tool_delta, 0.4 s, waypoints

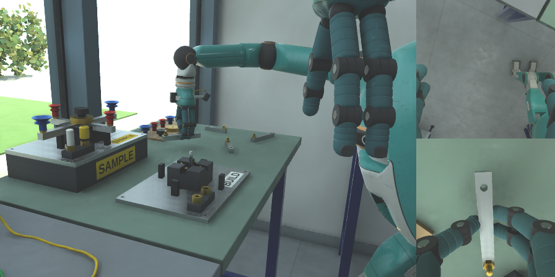R -67 283 1089, 0 100 -1, 43 -1 -90, 9, tips 0 -13 144, 12 13 146, -12 13 146. L 115 62 321, 0 100 0, 3 0 100, 126, tips 0 75 145, 12 -74 147, -12 -74 147. Base. Camera 1150, 1 26 96, 100 -3 0

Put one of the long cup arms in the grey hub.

R492537473499500541491t500529482i500474487m500474487 L500500500 B500500500
